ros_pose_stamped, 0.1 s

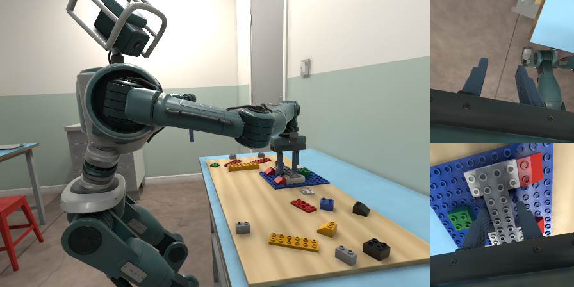R 556 -145 48, 0 0 -100, -99 16 0, 42. L 328 398 89, 0 0 -100, -16 -99 0, 43. Base. Camera 79 -852 325, 28 94 -21, 95 -30 -5
right_pose: {position: {x: 0.5556, y: -0.1449, z: 0.0479}, orientation: {x: 0.650, y: -0.760, z: 0.002, w: 0.000}}
right_gripper: {position: 0.0420}
left_pose: {position: {x: 0.3278, y: 0.3981, z: 0.0894}, orientation: {x: -0.997, y: 0.082, z: 0.000, w: 0.000}}
left_gripper: {position: 0.0426}
base: {forward: 0.0000, left: 0.0000, turn_left: 0.000}

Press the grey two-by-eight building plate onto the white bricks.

right_pose: {position: {x: 0.5551, y: -0.1443, z: 0.0499}, orientation: {x: 0.650, y: -0.760, z: 0.001, w: 0.002}}
right_gripper: {position: 0.0432}
left_pose: {position: {x: 0.3278, y: 0.3982, z: 0.0897}, orientation: {x: -0.997, y: 0.082, z: 0.000, w: 0.000}}
base: {forward: -0.0001, left: 0.0000, turn_left: 0.000}
